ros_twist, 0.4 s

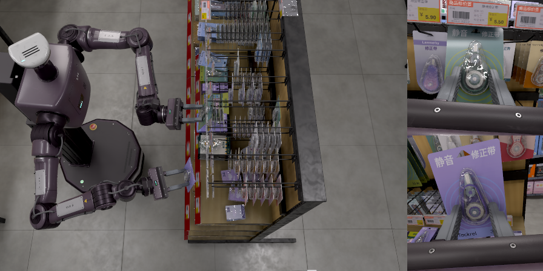R 613 -358 1216, 92 35 -18, 33 -94 -11, 40. L 651 -129 1284, 97 1 23, 2 -100 -4, 40. Base. Camera 689 -689 2490, -1 37 -93, 100 8 2

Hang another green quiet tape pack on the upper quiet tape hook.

right_twist: {linear: {x: 0.000, y: 0.000, z: 0.000}, angular: {x: 0.00, y: 0.00, z: 0.00}}
right_gripper: {position: 0.033}
left_twist: {linear: {x: 0.016, y: 0.001, z: -0.007}, angular: {x: 0.00, y: 0.00, z: 0.00}}
left_gripper: {position: 0.034}
cmd_vel: {linear: {x: 0.000, y: 0.000}, angular: {z: 0.000}}
